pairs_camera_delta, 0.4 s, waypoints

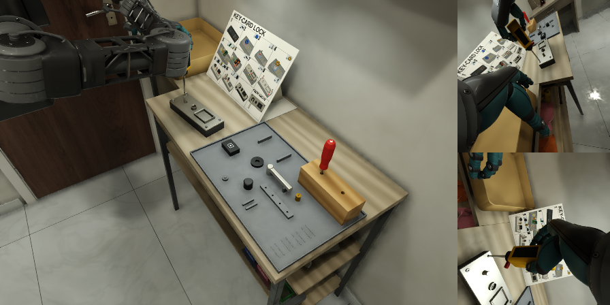R -176 -371 1164, 45 79 42, 49 -61 63, 36, tips 12 19 124, 22 69 125, 5 71 125, -12 72 121. L -358 -449 1342, 1 71 71, -84 -38 39, 96, tips 15 12 123, 21 -106 124, 4 -106 125, -13 -107 122. Base. Camera 783, -1 -71 -71

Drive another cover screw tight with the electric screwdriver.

R: position x=-2 y=+5 z=+2 rotation rx=-0.3 ry=-0.1 rz=+0.2 grip=-15 thumb thumb_x=+5 thumb_y=+36 thumb_z=-12 index index_x=-1 index_y=-19 index_z=-6 middle middle_x=+0 middle_y=-11 middle_z=-4 ring ring_x=+0 ring_y=-6 ring_z=-2 | L: position x=+0 y=+1 z=+0 rotation rx=+0.0 ry=+0.3 rz=-0.1 thumb thumb_x=+0 thumb_y=+0 thumb_z=+0 | base forward=+1 left=+0 turn_left=+0.0
